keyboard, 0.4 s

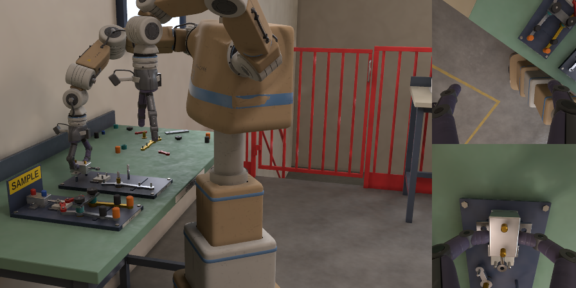R -450 560 1697, 0 100 0, 28 0 96, 33, tips 0 -25 130, 0 24 130. L -168 321 1275, 0 100 0, -34 0 94, 126, tips 0 75 146, 0 -74 147. Base. Camera 1472, 0 27 96, 100 0 0

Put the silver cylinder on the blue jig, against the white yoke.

R> d1 f3 w1 x14
